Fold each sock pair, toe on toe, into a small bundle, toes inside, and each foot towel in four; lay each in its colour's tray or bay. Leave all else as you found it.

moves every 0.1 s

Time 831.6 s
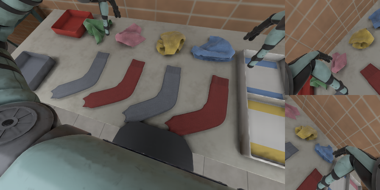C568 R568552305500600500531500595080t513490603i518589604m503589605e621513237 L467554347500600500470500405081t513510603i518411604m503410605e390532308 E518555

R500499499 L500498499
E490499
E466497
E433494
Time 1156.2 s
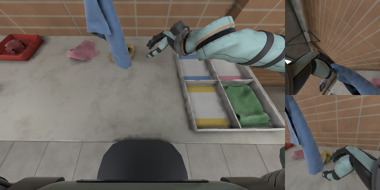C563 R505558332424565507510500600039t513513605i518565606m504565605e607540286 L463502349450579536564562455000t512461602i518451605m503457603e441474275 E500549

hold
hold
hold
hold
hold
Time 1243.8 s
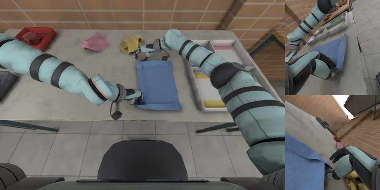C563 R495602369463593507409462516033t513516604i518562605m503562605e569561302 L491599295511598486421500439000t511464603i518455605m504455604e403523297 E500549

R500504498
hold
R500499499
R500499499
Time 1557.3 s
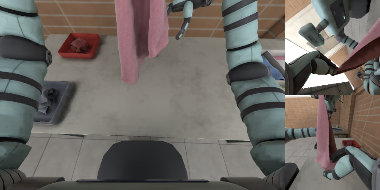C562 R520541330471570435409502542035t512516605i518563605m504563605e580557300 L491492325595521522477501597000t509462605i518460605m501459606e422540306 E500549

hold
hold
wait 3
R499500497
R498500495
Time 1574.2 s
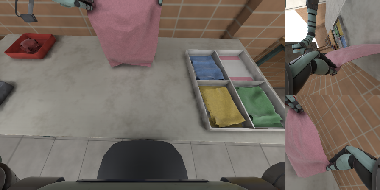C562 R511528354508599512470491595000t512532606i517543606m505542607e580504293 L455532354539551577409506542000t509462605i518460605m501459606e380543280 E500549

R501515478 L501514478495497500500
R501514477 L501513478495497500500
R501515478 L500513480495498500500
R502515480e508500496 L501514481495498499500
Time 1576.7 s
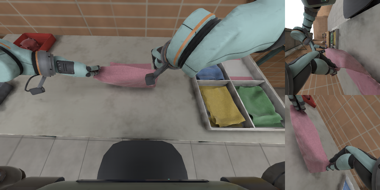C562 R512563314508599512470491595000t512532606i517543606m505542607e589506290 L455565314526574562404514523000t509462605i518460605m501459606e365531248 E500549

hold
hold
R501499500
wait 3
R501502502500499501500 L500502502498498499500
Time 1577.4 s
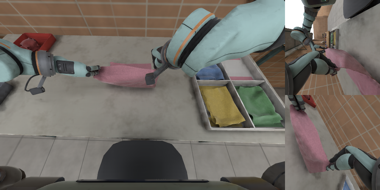C562 R512563314508599512470491595000t512532606i517543606m505542607e589506291 L455565314526574562404514523000t509462605i518460605m501459606e365531248 E500549

R502507506500498502500 L500507505497497499500
R502510508499498502500 L499508506497497499500
R501511508499498502500 L499507506496497498500
R500511512500498502500 L499506510494497498500
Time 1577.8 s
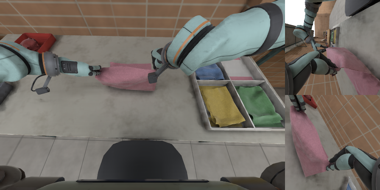C562 R512567317505599511468491594000t512532606i517543606m505542607e591511292 L455569316525576560403517519000t509462605i518460605m501459606e365535251 E500549

R499509517500499502500 L499506515493496497500
R499508519499500502500 L499506518492496497500
R500508519500500502500 L498507519492496497500
R500510518500500502500 L498508518493496497500
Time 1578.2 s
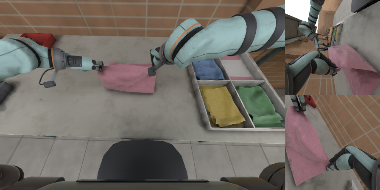C562 R511572326502599510467491594000t512532606i517543606m505542607e592517294 L454573325526582551403524510000t509462605i518460605m501459606e367542257 E500549

R501513517 L498509517493496497500
R501514516500500501500 L498511517493496496500
R500513515500500502500 L499511517493496496500
R499513515 L499511516493497497500
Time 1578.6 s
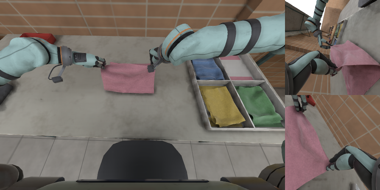C562 R511578334500600509467492594000t512532606i517543606m505542607e592524295 L453578333528586542405530502000t509462605i518460605m501458606e370549263 E500549

R499513516 L499511516493497497500
R499513516500500501500 L499512518493497497500
R499514517500500502500 L499512519493497497500
R500514518 L499514518493497496500
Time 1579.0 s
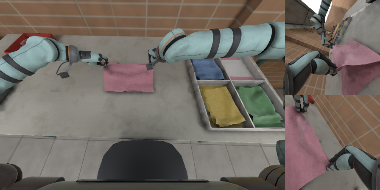C562 R510584340499600508467492594000t512532606i517543606m505542607e590530297 L453584340531589534406534496000t509462605i518460605m501458606e374555269 E500549

R500514519 L499514517492498496500
R499515518500500502500 L498514518492498497500
R499515517 L498513519493497497500e514509516
R499512515 L499511515494497497500
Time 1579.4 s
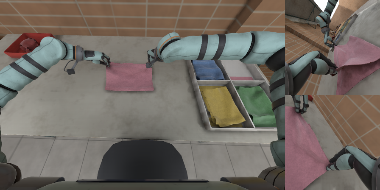C562 R509593350497600508467492594000t512532606i517543606m505542607e588536299 L452592349536591523409539487000t509462605i518460605m501458606e379561275 E500549

R500509512501500501500 L499508512496498498500
R500508510500500502500 L499507511496498498500
R500507511 L500507511496498498500
R500507512500500501500 L500508511496498498500
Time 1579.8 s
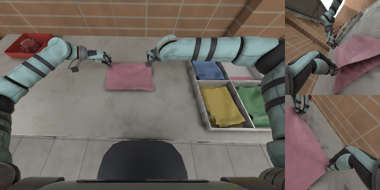C562 R509597356495600507467492594000t512532606i517543606m505542607e586540300 L452596354539591517411541482000t509462605i518460605m501458606e384564279 E500549

R499507511 L499507511496498498500
R500503506501500501500 L499504506
hold
hold
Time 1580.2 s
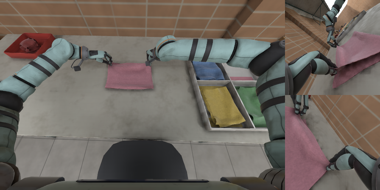C562 R509599359494600508467491594000t512532606i517543606m505542607e585542300 L451599357540590514412542479000t509462605i518460605m501459606e386566281 E500549

hold
hold
R502502503499500501500 L500502502499500500500
R502505506 L500505504498500499500
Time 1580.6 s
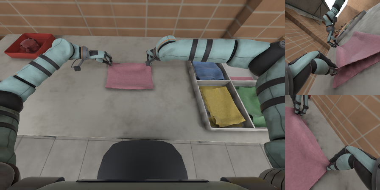C562 R509600360494600507467491594000t512532606i517543606m505542607e585542301 L451600358540591514412542479000t509462605i518460605m501458607e387566282 E500549

R502506506500499501500 L500506505497500499500
R502505506t503527490 L499505504497500500500
R502502503500500501500t502520493i500489495m499494496 L499502501t505485494i498509496m502505496
Rt501507497i501500499m499502498 Lt504498498i499499499m502498498
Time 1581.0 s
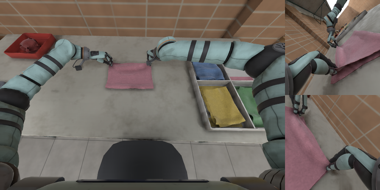C562 R509603362493600507467491594000t512532606i517543606m505542607e584544301 L451602360541591510412542477000t509462605i518460605m501458607e389567283 E500549

Rt501497498i501508500m499507498 L501498498500500500500t504507500i500491501m502493500
Rt501496498i499508500m499507499 Lt505509500i502489501m502493500
Rt501495498i499506499m499507500 Lt505509500i501491500m502496498
Rt500497500i500502500m499503501 Lt503507500i501494500
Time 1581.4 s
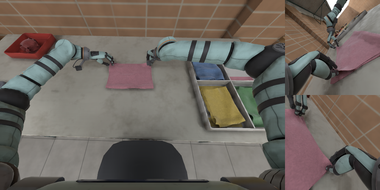C562 R509603362492599507467491594007t513530604i518551605m504550605e584544301 L451602360541591510412542477007t513469604i518450605m504451606e389568283 E500549

Lt500502500i500499500m500500499
R500498499t500498500i500501500m500501500 L500498499t499503500i500498500m499497500
R500498500t500498500 L497498499499500504500t499504500i500496500m499495501
R500498501t500497500i500502500m500502500 L495499498498500508500t500503500i500498500m500496501
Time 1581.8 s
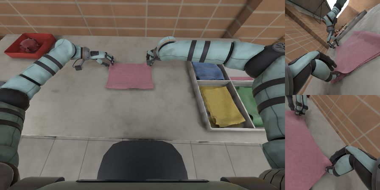C562 R509603362492599507467491594010t513528604i518551605m503551605e584544301 L450603360540591510412541477012t513473604i518448605m503449605e389567284 E500549

R501498501t500497500i500503500m500503500 L494499498498500509500t500507500i500493500m500493500
R501498501t500497500i500503500m500503500 L493499498498500510500t500503500i500498500m500497500
R501498502t500496500i500504500m500504500 L494499498497500510500t500507500i500493500m500493500
R500498502 L494500497497500509500t500502500i500498500m500498500
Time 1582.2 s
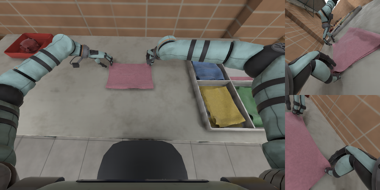C562 R509602364492599506467491594018t513524604i518555605m503555605e583544301 L447603359525597506407526476024t513479604i518442605m503442605e389562285 E500549

R500498501 L494498497498500507500t500507500i500493500m500493500
Ri500501500m500501500 L494496498499500506500t500502500i500498500m500498500
R501497499t500499500m500501500 L494496498499500505500t500507500i500494500m500493500
R502497500i500501500 L494498498499500504500t500502500i500499500m500498500
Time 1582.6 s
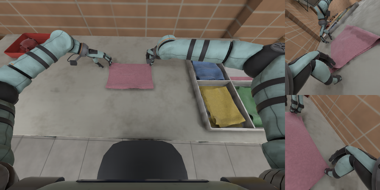C562 R509602364492599507467491594022t513522604i518557605m503557605e583544301 L443603359516599504405516475035t513484604i518437605m503437605e388559285 E500549

L495498497499500504500t500507500i500493500m500494500
R501498500t500499500m500501500 L495496497499500505500t500502500i499498500m500499500
R501497500 L494496498499500505500t500507500i499493500m500494500
L495496498499500504500t500511500i500490500m500490500
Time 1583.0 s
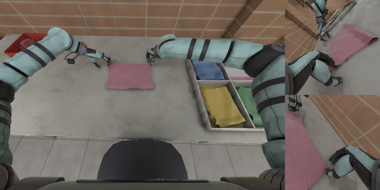C562 R510602365492599507467491594024t513521604i518558605m503558605e583544301 L440602358509600502404509475044t512489604i518432605m503432605e387556286 E500549

R502498499 L497497498t500516500i500485500m500484500
L500498499500500501500t500517499i500486500m500482500
Lt500513499
L501498499i500493499
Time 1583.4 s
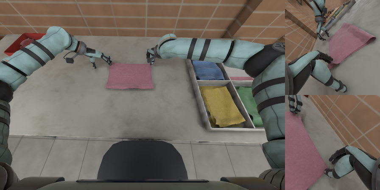C562 R510602365492599507467491594024t513521604i518558605m503558605e583544301 L439602358507600502404507475081t512508604i518414605m503413606e387556286 E500549

R500498499
hold
hold
hold
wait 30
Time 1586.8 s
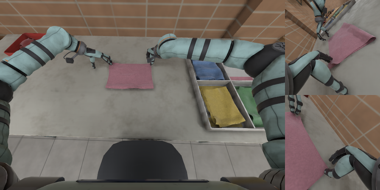C562 R510602365492599507467491594024t513521604i518558605m503558605e583544301 L439602358507600502404507475081t512510603i518412605m503411605e387555286 E500549

R500491498500498499500e498493501 L502492500500501501500e505494506
R500484497500496499500e499488501 L504485501500503501500
R501481496499496499500 L504482501500504501500
R500482494499495499500t500497500i500503500m500503500 L505484501499504501500t500497501i500502501m500503500
